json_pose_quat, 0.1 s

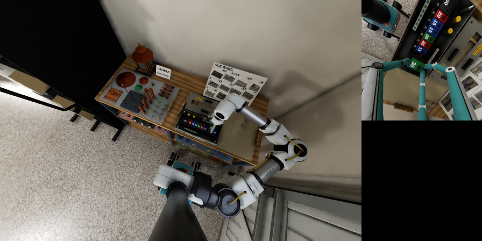R 451 -93 162, 11 -1 -99, 99 -3 11, 30, tips 0 -41 200, 8 8 200, -8 8 201. Base. Camera 91 14 988, 35 14 -93, 36 -93 0
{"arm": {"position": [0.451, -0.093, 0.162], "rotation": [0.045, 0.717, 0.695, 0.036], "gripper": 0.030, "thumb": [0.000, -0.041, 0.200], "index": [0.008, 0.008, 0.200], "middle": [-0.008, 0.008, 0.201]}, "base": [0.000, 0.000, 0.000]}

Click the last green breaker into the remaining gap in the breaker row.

{"arm": {"position": [0.452, -0.084, 0.154], "rotation": [0.044, 0.716, 0.695, 0.039], "gripper": 0.015, "thumb": [0.000, -0.014, 0.195], "index": [-0.002, -0.010, 0.193], "middle": [0.002, -0.010, 0.195]}}
